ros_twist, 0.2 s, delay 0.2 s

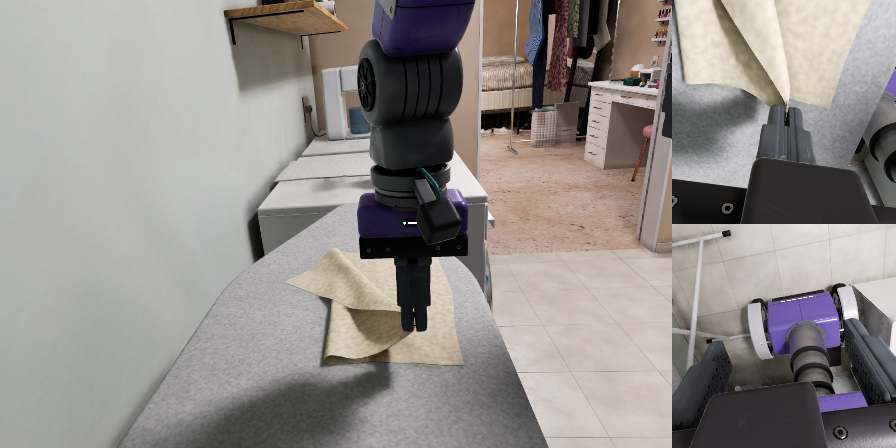R 428 32 1072, 0 0 -100, 0 -100 0, 94. L 256 402 940, 0 1 -100, -1 -100 -1, 2. Camera -125 418 1185, 93 13 -35, 10 -99 -10

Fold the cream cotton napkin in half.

right_twist: {linear: {x: 0.000, y: 0.000, z: 0.000}, angular: {x: 0.00, y: 0.00, z: 0.00}}
right_gripper: {position: 0.094}
left_twist: {linear: {x: -0.001, y: -0.022, z: -0.049}, angular: {x: 0.00, y: 0.00, z: 0.00}}
left_gripper: {position: 0.006}
